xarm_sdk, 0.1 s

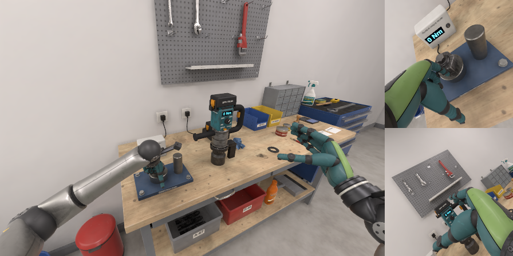R 557 -115 375, 38 92 4, 84 -36 40, 96, tips 15 -12 123, 21 106 124, 4 106 125, -13 107 122, -28 104 102. L 586 324 98, 0 -13 -99, -74 -67 8, 65, tips 15 12 123, 18 -93 127, 6 -43 74, -10 -40 66, -21 -39 60. Camera 137 27 584, 86 27 -43, 30 -95 0
right.set_servo_cartesian([556.9, -115.0, 375.4, 84.7, -66.2, 162.4])
right.set_gripper_position(850)
right.move_thumb(14.9, -11.9, 123.1)
right.move_index(21.1, 105.6, 124.2)
right.move_middle(3.9, 106.2, 125.3)
right.move_ring(-12.6, 106.7, 121.6)
right.move_little(-28.2, 104.4, 102.2)
left.set_servo_cartesian([586.2, 323.9, 98.2, 175.1, -5.3, -47.4])
left.set_gripper_position(579)
left.move_thumb(15.2, 12.3, 123.0)
left.move_index(18.2, -92.9, 127.1)
left.move_middle(6.3, -43.4, 74.3)
left.move_ring(-9.8, -40.1, 66.0)
left.move_little(-21.2, -39.1, 59.9)

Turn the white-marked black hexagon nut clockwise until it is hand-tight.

right.set_servo_cartesian([557.8, -113.8, 375.2, 84.8, -66.3, 162.2])
left.set_servo_cartesian([594.5, 357.5, 96.9, 174.7, -5.2, -46.2])
left.set_gripper_position(621)
left.move_thumb(15.1, 12.5, 122.6)
left.move_index(11.7, -107.0, 122.5)
left.move_middle(6.3, -43.4, 73.5)
left.move_little(-21.6, -39.7, 59.3)
